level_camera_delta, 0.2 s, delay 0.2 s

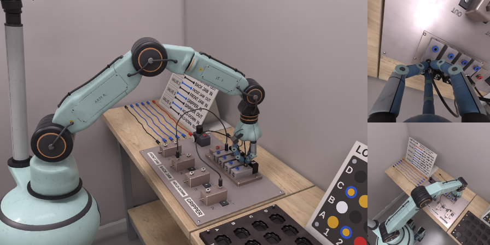R 208 677 1090, 0 100 0, -37 0 93, 6, tips 0 -9 145, 11 6 146, -10 5 146. Camera 755, -1 44 90, 100 2 0

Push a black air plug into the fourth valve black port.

R499507499500500500517t500521486i469483475m530484475
